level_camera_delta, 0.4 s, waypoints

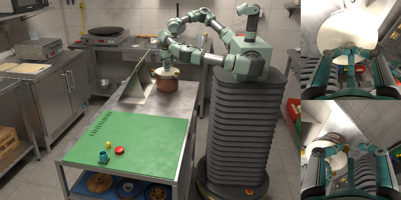R 154 571 1798, 1 100 0, 100 -1 0, 44, tips 0 -30 147, 26 15 147, -26 15 147. L 100 605 1670, 7 98 19, -58 -12 81, 5, tips 0 12 144, 7 -5 142, -9 -4 143. Base. Camera 779, -1 46 89, 100 3 0

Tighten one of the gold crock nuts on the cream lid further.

R495510480500527500502t500499500i500500500m500500500 L500516499498498499502t500501501i502500501m501499501 B500500501
